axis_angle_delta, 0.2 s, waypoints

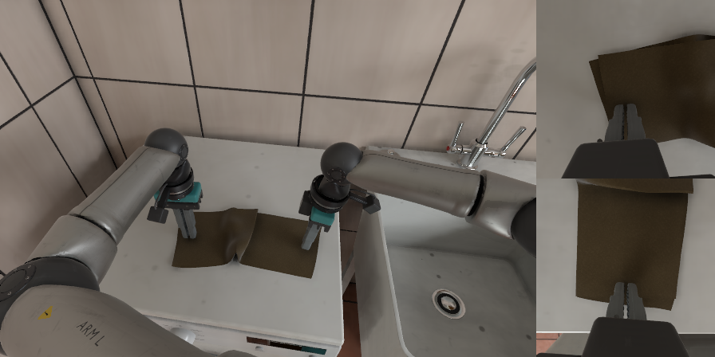R 402 177 24, 0 14 -99, 100 -8 -1, 4. L 386 434 25, -1 0 -100, 10 -99 0, 4. Camera 30 215 553, 72 10 -69, 14 -99 1

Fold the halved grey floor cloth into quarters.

right position: 0.0 0.1 -0.8; rotation: 0.98 -0.13 -0.13 0.2; gripper: 0.7
left position: 0.0 0.1 -0.9; rotation: 0.89 -0.46 -0.03 0.1; gripper: 0.7
